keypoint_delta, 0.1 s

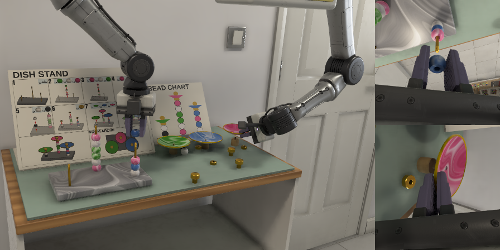R 226 415 1301, -53 50 68, -31 -87 39, 4. L -120 325 989, 0 100 0, 100 0 -4, 24. Base. Camera 1304, 2 29 96, 100 -5 0

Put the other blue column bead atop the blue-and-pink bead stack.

R499500503501508493503517491 L500511499478500500523500498 B500500500
